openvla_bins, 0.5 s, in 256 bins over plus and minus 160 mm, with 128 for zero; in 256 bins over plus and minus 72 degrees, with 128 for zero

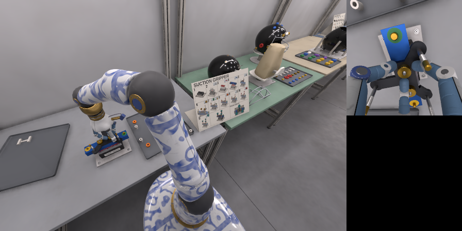R -311 104 641, 0 68 73, -23 71 -67, 30, tips 0 -23 146, 20 12 146, -20 11 146. Base. Head -30 47. Camera 657, 0 -68 -73

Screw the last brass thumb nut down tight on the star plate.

128 128 128 128 135 136 39 128 132 128 125 126 128 131 127 128 128 128 128 128 128
